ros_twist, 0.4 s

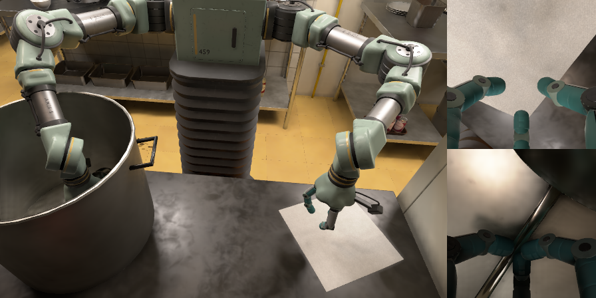R 560 -293 14, 0 0 -100, 18 98 0, 5, tips 0 -17 133, 7 4 133, -6 4 132. L 546 319 81, 0 0 -100, 100 -8 0, 40, tips 0 28 147, 24 -14 146, -24 -14 147. Camera 960 82 693, -72 -4 -70, -9 100 3

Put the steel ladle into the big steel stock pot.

right_twist: {linear: {x: 0.001, y: -0.001, z: -0.018}, angular: {x: 0.00, y: 0.00, z: 0.00}}
right_gripper: {position: 0.000}
right_thumb: {thumb_x: 0.000, thumb_y: 0.000, thumb_z: 0.000}
right_index: {index_x: 0.000, index_y: 0.000, index_z: 0.000}
right_middle: {middle_x: 0.000, middle_y: 0.000, middle_z: 0.000}
left_twist: {linear: {x: 0.000, y: 0.000, z: 0.000}, angular: {x: 0.00, y: 0.00, z: 0.00}}
left_gripper: {position: 0.040}
left_thumb: {thumb_x: 0.000, thumb_y: 0.000, thumb_z: 0.000}
left_index: {index_x: 0.000, index_y: 0.000, index_z: 0.000}
left_middle: {middle_x: 0.000, middle_y: 0.000, middle_z: 0.000}
